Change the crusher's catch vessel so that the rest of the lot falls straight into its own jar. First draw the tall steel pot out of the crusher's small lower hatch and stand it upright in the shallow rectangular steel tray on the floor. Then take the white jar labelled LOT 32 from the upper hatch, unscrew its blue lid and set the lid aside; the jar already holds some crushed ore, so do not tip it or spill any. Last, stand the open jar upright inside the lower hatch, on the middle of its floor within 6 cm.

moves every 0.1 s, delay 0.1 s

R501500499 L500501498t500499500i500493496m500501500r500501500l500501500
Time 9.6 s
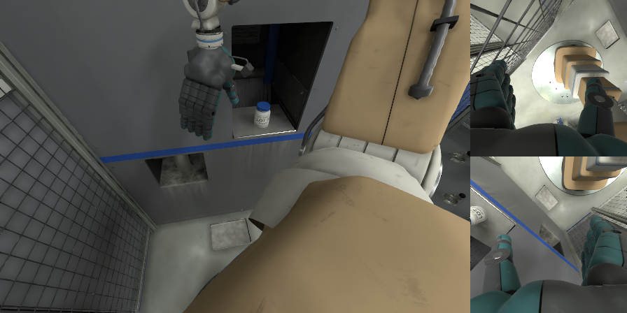C548 R488578369501600500441500419156t500404681i543593684m514593684r486593684l457593684e555475339 L398598202500600500558500582156t500597680i543406683m514406683r486406683l457406683e403546120

R500502498499501501500t500506500i500494500m500494500r500494500l500494500 L503503499501498499500t500494500i500504499m500507500r500507500l500507500
R499506497496502502500t500511500i500489500m500489500r500489500l500489500 L508507502502495497500t500488500i500511500m500512500r500512500l500512500
R497512496492505505500t500511500i500489500m500489500r500489500l500489500 L517512507503489492500t500489499i500513500m500513500r500513500l500513500
R493518495487508508500t500510499i500489500m500489500r500489500l500489500 L526517512505482488500t500490499i500512500m500512500r500512500l500512500
R489522496484512510500t500508499i500496500m500496500r500496500l500496500 L533521517505476484500t500490499i500512500m500512500r500512500l500512500
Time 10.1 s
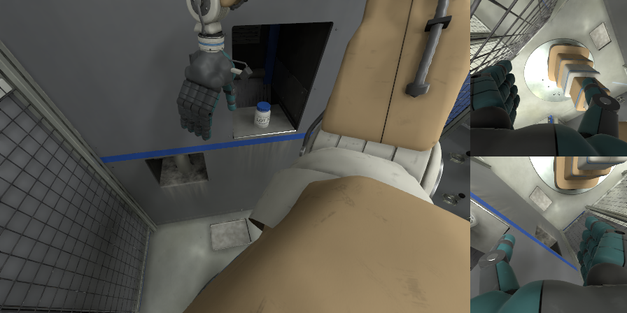C548 R487581368495599491437490423142t500414681i543582684m514582684r486582684l457582684e556477342 L403602204508600504547492588141t500586681i543419683m514419683r486419683l457419683e404552121

R487523498482515512500t500502499i500497499m500497499r500497499l500497499 L537522521505471481500t500489500i500512500m500512500r500512500l500512500
R486523500482516514500t500501499i500501499m500501499r500501499l500501499 L535521523504468479500t500488500i500511500m500511500r500511500l500511500
R487522501483517515500t500504501i500498500m500498500r500498500l500498500 L531519524502468479500t500490500i500505500m500505500r500505500l500505500
R487519501484519515500t500502500 L525517524500468479500t500496500i500503500m500503500r500503500l500503500
R487517501484520515500t500505501i500497501m500497501r500497501l500497501 L520516525498467479500i500501500m500501500r500501500l500501500
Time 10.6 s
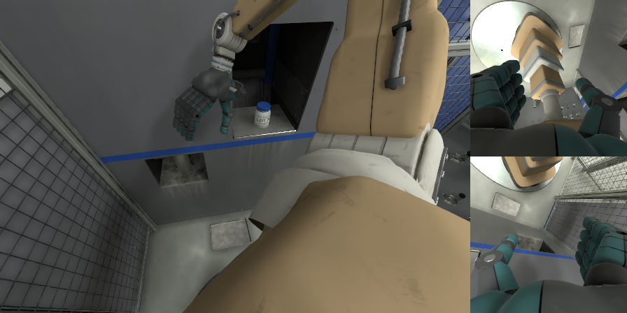C548 R478593367465587465426452453132t500420681i543577684m514577684r486577684l457577684e555486350 L421613217536590524486480597113t500572681i543433683m514433683r486433683l457433683e413580125

R487514499485520515500t500509502i500495501m500495501r500495501l500495501 L514516525496467479500t500496500i500503500m500503500r500503500l500503500
R486511497486520515500t500501500i500499500m500499500r500499500l500499500 L509517525494468479500t500498500i500501500m500501500r500501500l500501500
R487508495487520515500t500497499i500501499m500501499r500501499l500501499 L505518524493469479500t500496500i500502500m500502500r500502500l500502500
R488506494487521514500 L503518524492469478500t500499500i500500501m500500501r500500501l500500501
R491504494488522514500 L503519523491470477500i500500501m500500501r500500501l500500501
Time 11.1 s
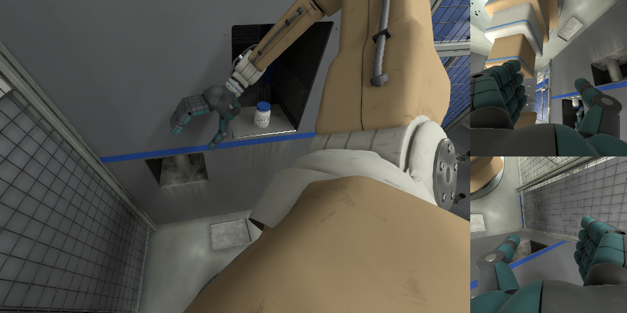C548 R469598367430562464434425497127t500423681i543575684m514575684r486575684l457575684e559497355 L427622231549576542429508570108t500569680i543435683m514435683r486435683l457435683e429605136

R494502495488523514500 L503520522491472476500i500499500m500499500r500499500l500499500
R499501496490521512500 L503518519492475478500
R502502497492518509500e538528496 L502516515493480481500i500500499m500500499r500500499l500500499
R503501497493516508500e531525495 L502514512494484483500
R503502498493516508500e512511498 L502514512494484482500
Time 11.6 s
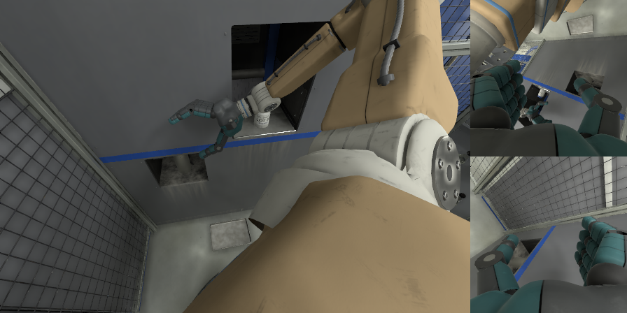C548 R467599366409540486458416534129t500421681i543576683m514576683r486576683l457576683e574510355 L429631242556562556418550527108t500569680i543434683m514434683r486434683l457434683e443618147

R506503500493516508500e504504499 L502514513493483480500
R510504500493517507500e519516494 L502514513493483479500
R511504500493517507500e542537484 L503512512494485479500
R511504499493515507500 L504510510495486481500
R510505499493513507500 L502510509496487482500
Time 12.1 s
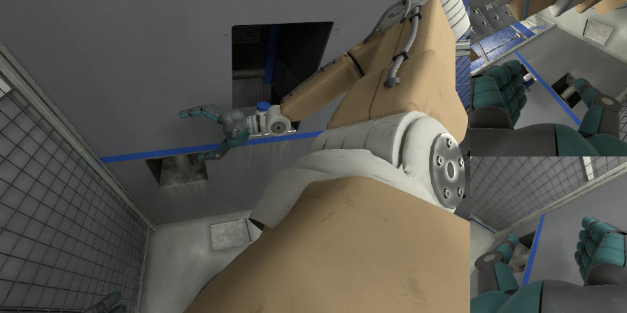C548 R471600368404526511484418555130t500421681i543576683m514576683r486576683l457576683e588521350 L430638250558547566440580497108t500569680i543435683m514435683r486435683l457435683e453622153

R507506499493513508500 L500509509496487482500
R505508499492513509500 L498510508496487480500
R505508498492513510500 L498510508496487479500
R504509498492513510500 L497509508496486478500
R500510499492513511500 L495508508496486478500
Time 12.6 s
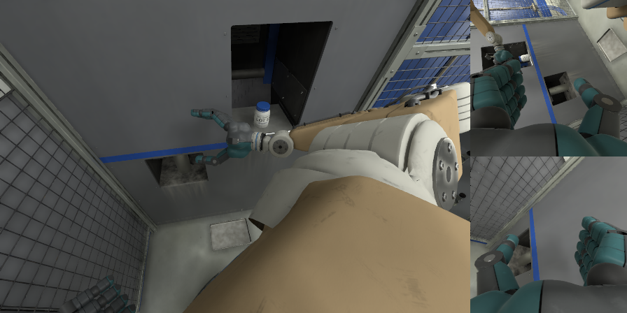C548 R475603369406513532512426567130t500421681i543576683m514576683r486576683l457576683e607555331 L430642255555531577477595478108t500569680i543435683m514435683r486435683l457435683e459624156

R497511500491513512500 L494509508497487479500
R494513501491512512500 L493509507497487478500
R490514502491512512500 L491509507497486477500
R487516503491512513500 L489510507496486476500
R483518504490512513500 L487511507496486475500
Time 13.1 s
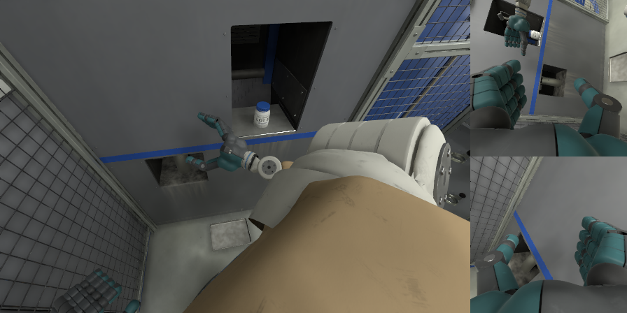C548 R471610371415499553545445570130t500421681i543576683m514576683r486576683l457576683e602596300 L425646260544516589525592471108t500569680i543435683m514435683r486435683l457435683e464625158

R478520506488513514500 L485513507497486473500
R472522508487514515500 L483515508497485470500
R468526512485516515500 L482517510496485467500
R466528515484516515500 L481519511496485465500
R468528515485514512500 L482520513497486465500
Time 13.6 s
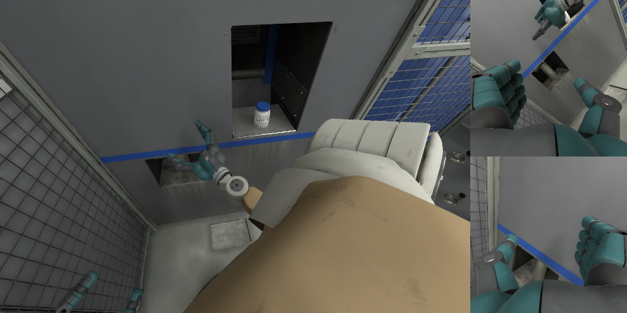C548 R456620377435493575575478563130t500421681i543576683m514576683r486576683l457576683e568622276 L417654266523503597578559479108t500569680i543435683m514435683r486435683l457435683e468626162

R473525513486512509500 L484521514498487466500
R483518509490508506500 L488519513498489469500
R492512505494505503500 L491516510499491474500
R498506502 L495512507499494482500
L498507504499497490500
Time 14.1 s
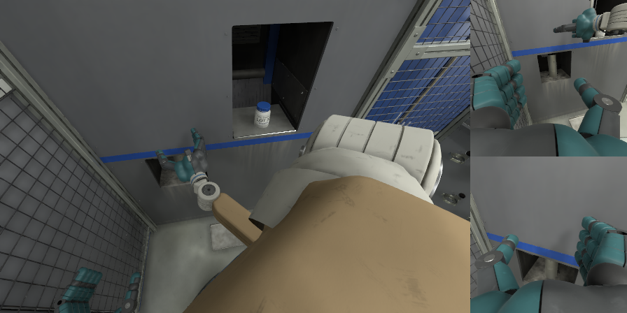C548 R446629382449500586586500551130t500421681i543576683m514576683r486576683l457576683e545627273 L409663272503499600600505497108t500569680i543435683m514435683r486435683l457435683e470627169

L499504502
L500502500500499500500
R501502499
hold
hold
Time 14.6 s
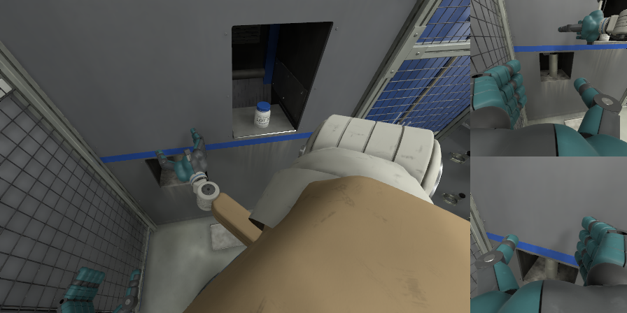C548 R446629382449500586586500551130t500421681i543576683m514576683r486576683l457576683e544627273 L408665273500500600600500500108t500569680i543435683m514435683r486435683l457435683e471627171

hold
hold
R501502499
L501501499
hold
R501501499
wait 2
R501503499 L500502499
R501506499e499505501 L500506499e499505500
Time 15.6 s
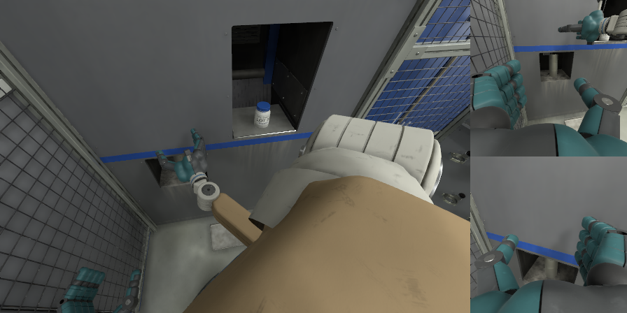C548 R446630382449500586586500551130t500421681i543576683m514576683r486576683l457576683e544627273 L409665273501500600600500499108t500569680i543435683m514435683r486435683l457435683e471627171

R501510499e499510501 L501510499e500510500
R501514499e498514501 L501514499e500514500
R501518499e498517501 L501517500e500517500
R500522499e498520501 L500521500e499520500
R500525500e498521502 L500525500e498521501
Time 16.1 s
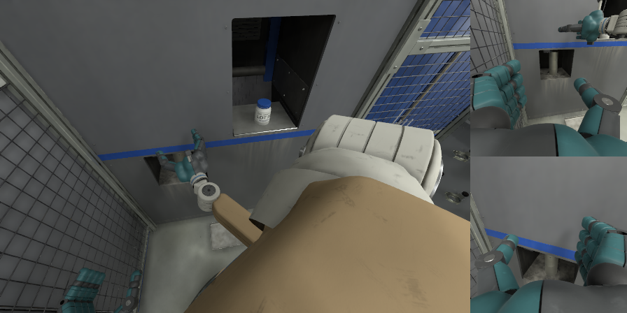C548 R446630382449500586586500551130t500421681i543576683m514576683r486576683l457576683e544627272 L409665273501500600600500499108t500569680i543435683m514435683r486435683l457435683e471627171

R501527500e499521502 L501527499e497521501
R501526499e499521501 L501525499e498521500
R501522499e499521500 L500522499e500521499
R501521499e499521501 L500520500e500521499
R501522499e499521501 L501521500e500521499
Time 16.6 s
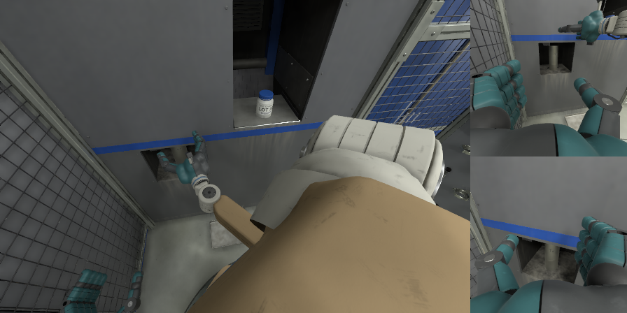C548 R447632381449500586586500551130t500421681i543576683m514576683r486576683l457576683e545627272 L410667272501500600600500499108t500569680i543435683m514435683r486435683l457435683e471627170

R500522499e499521501 L501522500e500521500
R500522499e498521501 L501523499e499521500
R501522499e499521501 L500521499e500520499
R501523500e499521501 L500522499e500520499
R501522500e499521501 L501522499e500520499
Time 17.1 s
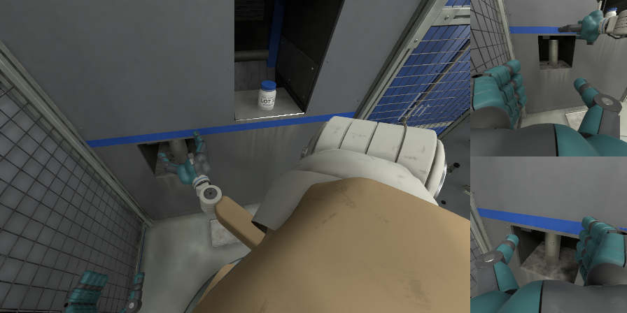C548 R448632381449500586586500551130t500421681i543576683m514576683r486576683l457576683e546627271 L411667271501500600600500499108t500569680i543435683m514435683r486435683l457435683e472627170

R501523499e499521501 L501523499e500520500
R501522499e499520500 L501521500e500520499
R500521499e499520501 L500520500e500520499
R500521500e499521501 L500522500e500520499
R501521499e499521501 L501522499e500520499
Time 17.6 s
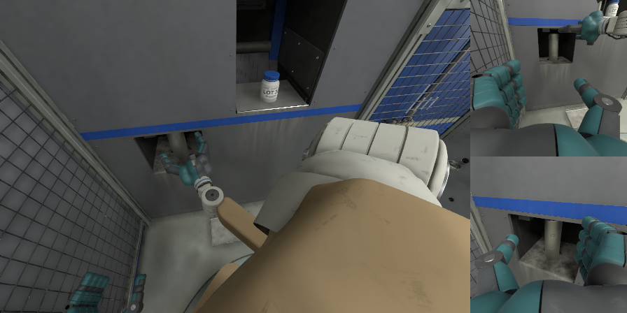C548 R450632379449500586586500551130t500421681i543576683m514576683r486576683l457576683e548627270 L413667270501500600600500499108t500569680i543435683m514435683r486435683l457435683e473627168

R501522499e499521501 L501522499500500499500e500520499
R501522499500500500500e499521501 L501521499e500520499
R500522500e499521501 L500522500e499520499
R500522500e499521501 L500521500e499520499
R501521499e499520501 L500521500e500520499
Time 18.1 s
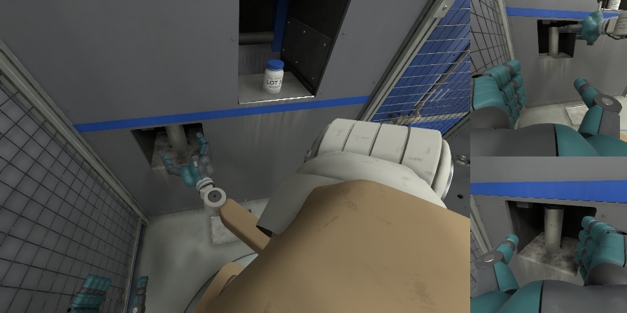C548 R452632378449500586586500551130t500421681i543576683m514576683r486576683l457576683e550627269 L415667269501500600600499499108t500569680i543435683m514435683r486435683l457435683e475627167

R501521499e499520500 L501521499e500520499
R501522499e499520501 L501521499e500520499
R500521500e499521501 L500520500e500520499
R500521500e499521501 L500521500e499520499
R501521499e499520501 L500521500e499520499
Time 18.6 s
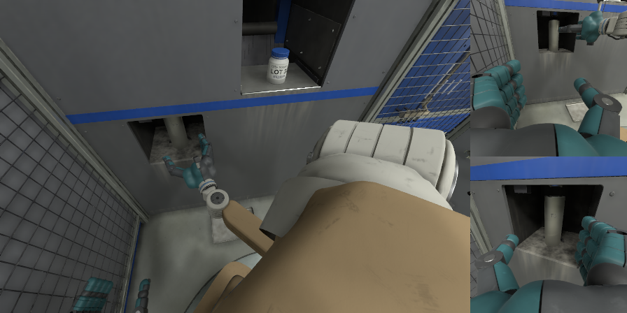C548 R454632376449500586586500551130t500421681i543576683m514576683r486576683l457576683e553626268 L417666267501500600600499499108t500569680i543435683m514435683r486435683l457435683e478626165

R501519499e500520501 L500519500e500520499
R500515499e499520501 L500515500500500501500e501519498
R500512500e499517501 L500512500e501516498
R501507500e499510501 L500507500e500509499
hold
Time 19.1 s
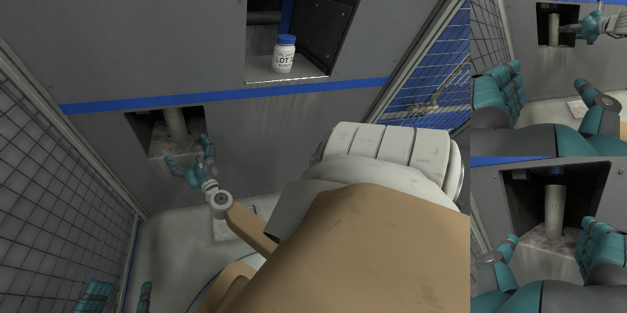C548 R457629374449500586586500551130t500421681i543576683m514576683r486576683l457576683e556625266 L420664265501500600600500499108t500569680i543435683m514435683r486435683l457435683e481625162

hold
hold
L500502500
hold
R500502500t500502500i500496500m500496500r500496500l500496500
R498502503500501500500t500504500i500494500m500494500r500494500l500494500
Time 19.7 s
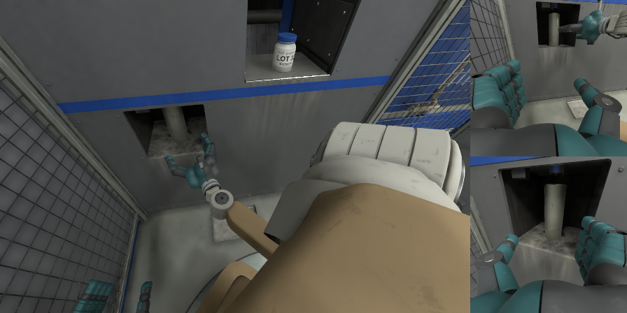C548 R457629374449500586586500551129t500421681i543576683m514576683r486576683l457576683e556625266 L420664265501500600600500499108t500569680i543435683m514435683r486435683l457435683e481625162

R494501508500503500500t500504500
R488501517500506500500t500504500
R484501525500508500500t500504501i500498501m500498501r500498501l500498501
R479502532500510500500t500501500i500499500m500499500r500499500l500499500
R475502538500512500500t500501500
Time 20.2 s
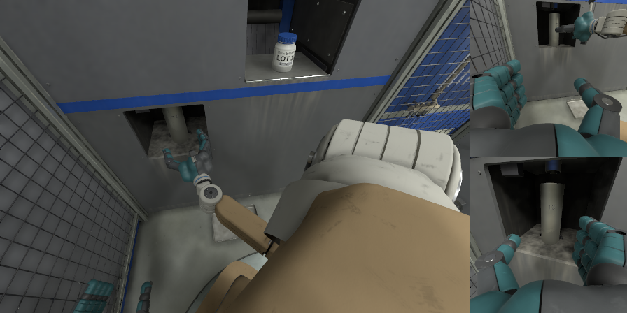C548 R452629384457500590590500543119t500426681i543570684m514570684r486570684l457570684e549627273 L420664265501500600600500499108t500569680i543435683m514435683r486435683l457435683e481625162

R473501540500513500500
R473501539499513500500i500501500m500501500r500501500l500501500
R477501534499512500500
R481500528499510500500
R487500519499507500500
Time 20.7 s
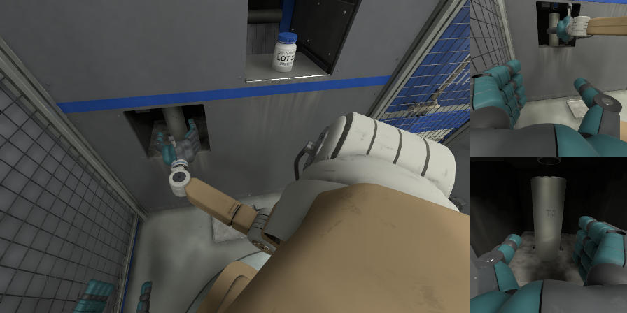C548 R439629404478499597597500522118t500426681i543570683m514570683r486570683l457570683e526626295 L420664265501500600600500499108t500569680i543435683m514435683r486435683l457435683e481625162

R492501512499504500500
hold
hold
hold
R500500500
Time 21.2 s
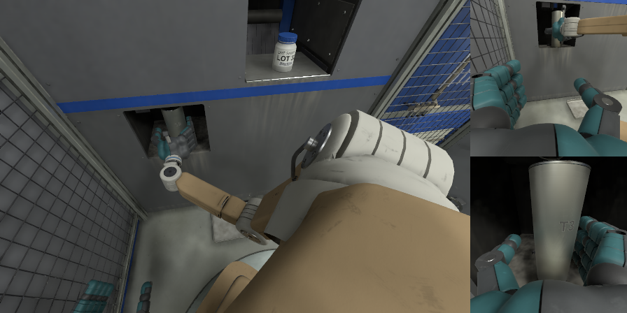C548 R436629409483500598598500517119t500426681i543570683m514570683r486570683l457570683e519624301 L420664265501500600600500499108t500569680i543435683m514435683r486435683l457435683e481625162

Rt500501500i500497500m500497500r500497500l500497500
R503500502i500499500m500499500r500499500l500499500
R505500505t500509501i500496501m500496501r500496501l500496501
R504500515t500503499i500498500m500498500r500498500l500498500
R502500524t500506500i500496500m500496500r500496500l500496500
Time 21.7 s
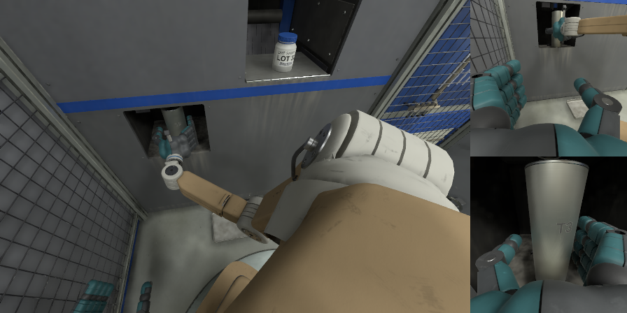C548 R437629411483500598598500517113t500429681i543568684m514568684r486568684l457568684e520624302 L420664265501500600600500499108t500569680i543435683m514435683r486435683l457435683e481625162

R499500527t500499500i500500499m500500499r500500499l500500499
R497500525500501500500t500499500i500501500m500501500r500501500l500501500
R498500518
R499500509
R500500503
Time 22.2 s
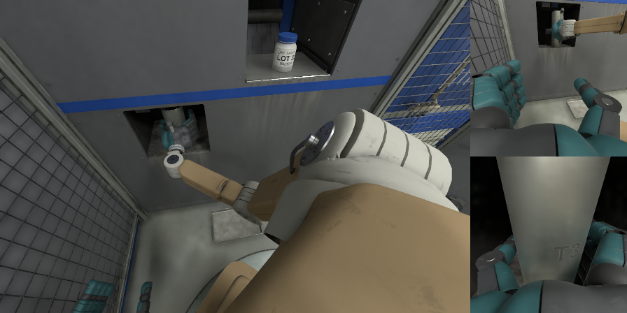C548 R436629423483500599599500517111t500431681i543568684m514568684r486568684l457568684e517620313 L420664265501500600600500499108t500569680i543435683m514435683r486435683l457435683e481625162

hold
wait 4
R499500499
hold
R500499499
hold
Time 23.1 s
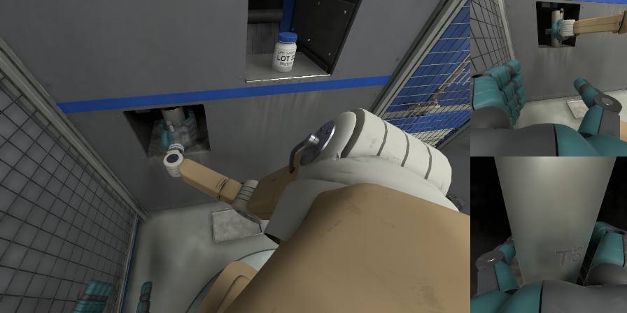C548 R436629424483500599599500517111t500430681i543568684m514568684r486568684l457568684e516619314 L420664265501500600600500499108t500569680i543435683m514435683r486435683l457435683e481625162

hold
Rt500501500i500497500m500497500r500497500l500497500
Rt500507500i500492500m500492500r500492500l500492500
Rt500511500i500488500m500488500r500488500l500488500
Rt500511500i500488500m500488500r500488500l500488500
Rt500511500i500488500m500488500r500488500l500488500
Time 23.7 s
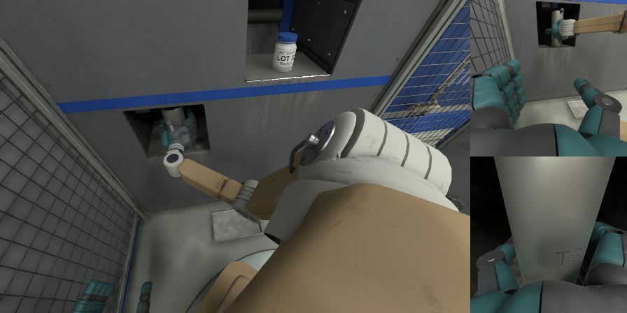C548 R436629424483500599599500517100t500435681i543561684m514561684r486561684l457561684e516619314 L420664265501500600600500499108t500569680i543435683m514435683r486435683l457435683e481625162

Rt500511500i500488500m500488500r500488500l500488500
Rt500511500i500488500m500488500r500488500l500488500
Rt500511500i500488500m500488500r500488500l500488500
Rt500512500i500488500m500488500r500488500l500488500
Rt500512500i500488500m500488500r500488500l500488500
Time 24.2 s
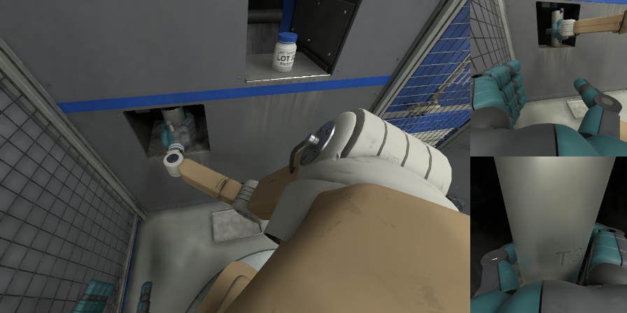C548 R436629424483500599599500517068t500449681i543543684m514543684r486543684l457543684e516619314 L420664265501500600600500499108t500569680i543435683m514435683r486435683l457435683e481625162

Rt500512500i500487500m500487500r500487500l500487500
Rt500513500i500487500m500487500r500487500l500487500
Rt500513500i500487500m500487500r500487500l500487500
Rt500514500i500502500m500501500r500501500l500494500
Rt500505498i500499499m500499499r500499499l500499499
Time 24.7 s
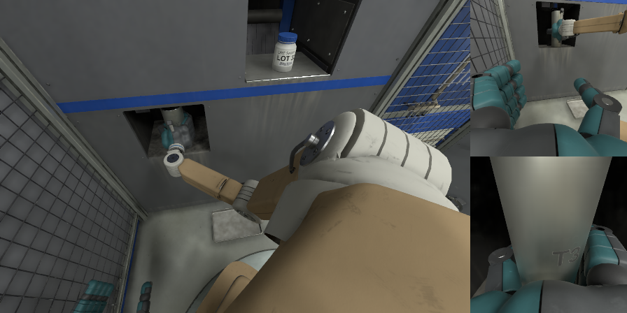C548 R436629424483500599599500517034t500464681i543524684m514524684r486524684l457524684e517619314 L420664265501500600600500499108t500569680i543435683m514435683r486435683l457435683e481625162

Rt500514495i500494497m500494497r500494497l500494497
Rt500521492i500488496m500488496r500488496l500488496
Rt500522491i500488496m500488496r500488496l500488496
Rt500520493
Rt500518494
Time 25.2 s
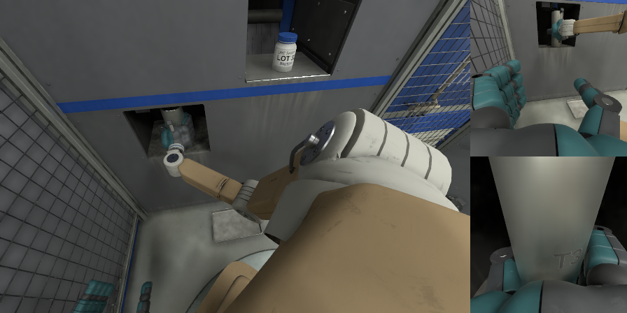C548 R436629424483500599599501517025t500471679i543522682m514522682r486522682l457522682e516619314 L420664265501500600600500499108t500569680i543435683m514435683r486435683l457435683e481625162

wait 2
R500499498
R500498498
R501496498
R501494497
R501491495
R501489491
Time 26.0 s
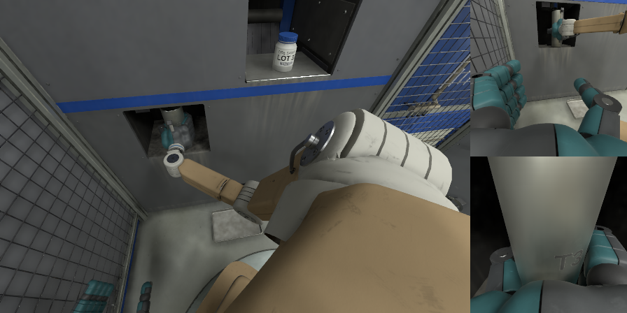C548 R436628423483500599599500517024t500472678i543522682m514522682r486522682l457522682e517620313 L420664265501500600600500499108t500569680i543435683m514435683r486435683l457435683e481625161

R502491483
R504493475
R508495467499498500500
R511497463499497500500
R514499461500496500500
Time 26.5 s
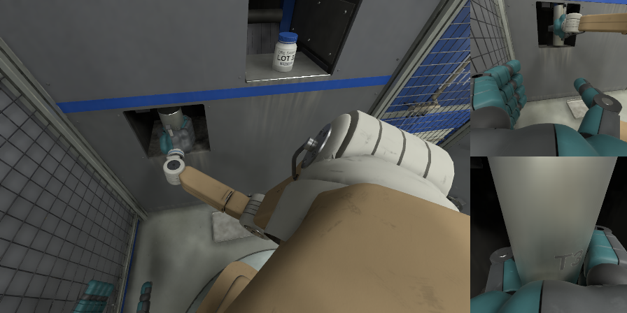C548 R439625410482500598598500518024t500472678i543522682m514522682r486522682l457522682e522623304 L420664265501500600600500499108t500569680i543435683m514435683r486435683l457435683e481625161

R516499461500495500500
R518500462499494500500
R519501464499493500500
R520508469500494500500
R522516475500495500500
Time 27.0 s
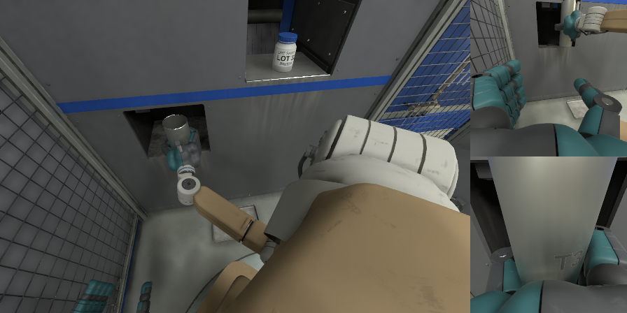C548 R448626390472500596596500528024t500472678i543522682m514522682r486522682l457522682e534628282 L420664265501500600600500499108t500569680i543435683m514435683r486435683l457435683e481625162

R524526483499496500500
R526533489499497500500
R528539493499498499500
R528541495t500516496
R529542496
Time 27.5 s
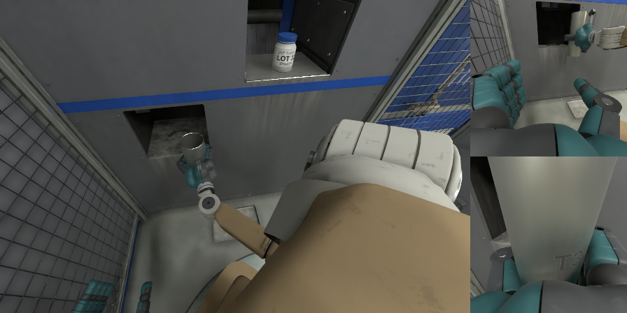C548 R461642383466499594594500534024t500472678i543522682m514522682r486522682l457522682e548627272 L420664265501500600600500499108t500569680i543435683m514435683r486435683l457435683e481625162

R529542495498499499500
R529541495
R528541495498499499500
R528541496
R529541496
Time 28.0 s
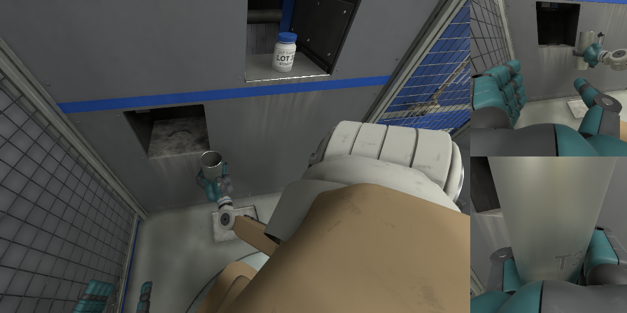C548 R476664381464499593593500536024t500472678i543522682m514522682r486522682l457522682e556626273 L420664265501500600600500499108t500569680i543435683m514435683r486435683l457435683e481625162

R529541496498500499500
R529541496497499499500
R528540496
R527540496
R524535497498500499500 L500501499
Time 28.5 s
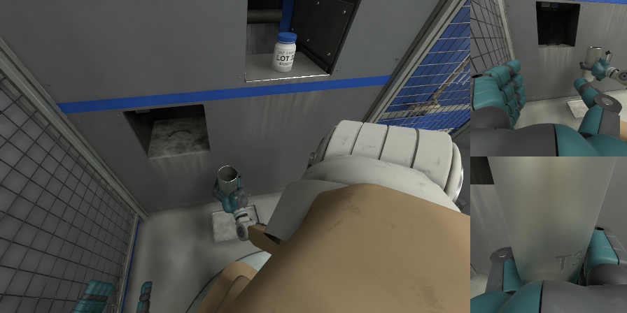C548 R491686378462499593593500538024t500472678i543522682m514522682r486522682l457522682e557626278 L420664265501500600600500499108t500569680i543435683m514435683r486435683l457435683e481625162

R520528498
R514519498
R508512499
R503505500
hold
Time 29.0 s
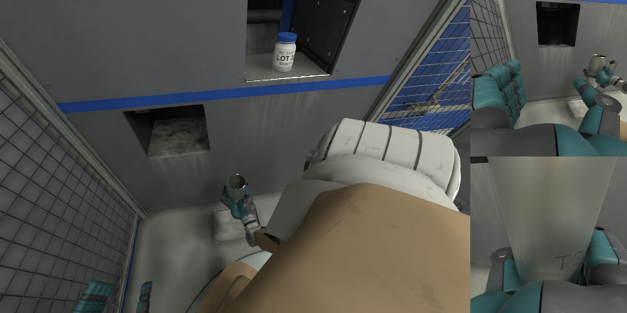C548 R499697377462499592592500538024t500472678i543522682m514522682r486522682l457522682e552627285 L420664265501500600600500499108t500569680i543435683m514435683r486435683l457435683e481625162

R500501500
hold
R500501500498500499500
R501504500e504503499 L500504499
R502508500e504507498 L501509499e500507500
R501514499e505513497 L501514499e500513499
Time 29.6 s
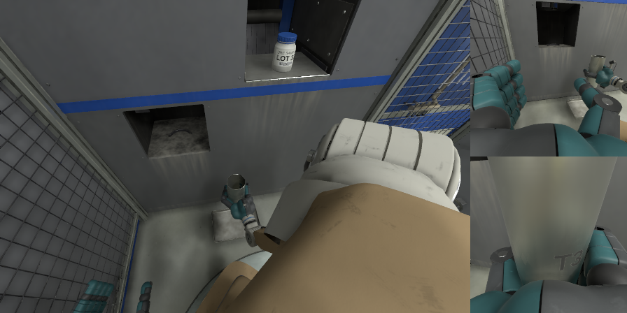C548 R499698377462500592592500538024t500472678i543522682m514522682r486522682l457522682e552627285 L420664265501500600600500499108t500569680i543435683m514435683r486435683l457435683e480625162

R500518499498500499500e506518497 L501518499e500517499
R501522499e502519499 L500522499e498519500
R501524500e498519502 L500525499e497519501
R501522500e500519501 L500523499500500499500e498518500
R501520500e503518499 L500521499e499518499
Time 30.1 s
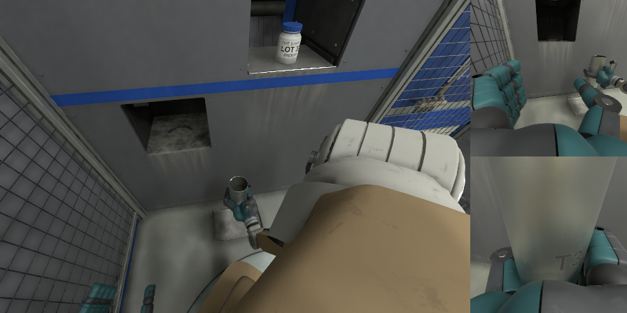C548 R502700375462500592592500538024t500472678i543522682m514522682r486522682l457522682e552627285 L422666263501500600600500499108t500569680i543435683m514435683r486435683l457435683e482625161

R500518500498500499500e506518497 L500518499e500518499
R501518500e507518496 L501518499e500517499
R501518499t500515496i500491497m500491497r500491497l500491497e506517497 L501518499e500517499
R501517499e506517496 L500517499e500517499
R500517500e506517497 L500518500e500517499
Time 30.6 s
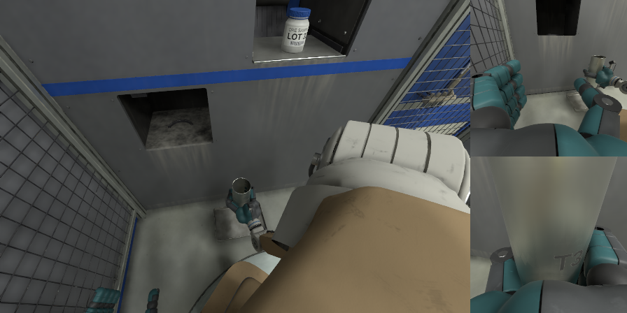C548 R505700373462501592592500538024t500472678i543521682m514521682r486521682l457521682e555627283 L426667261501500600600499499108t500569680i543435683m514435683r486435683l457435683e485624158

R501518500e505518498 L500519500e500518499
R500518500e504518498 L500519499e500518499
R500517500e506518497 L500518499e500517498
R500517500e506517497 L500518499e500517499
R501518499e505517498 L500519499e500517499
